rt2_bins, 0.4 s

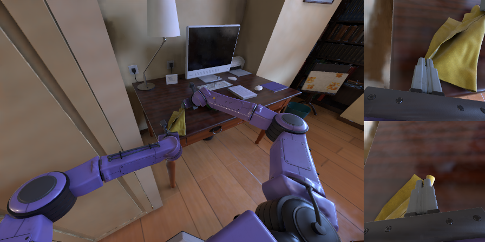R 705 -342 80, 76 11 -64, 14 -99 0, 2. L 579 -177 21, 85 -23 -48, -26 -97 0, 2. Camera 125 -38 503, 68 -34 -65, -45 -89 0

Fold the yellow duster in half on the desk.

0 127 125 120 128 128 124 242 128 128 128 128 128 128 255
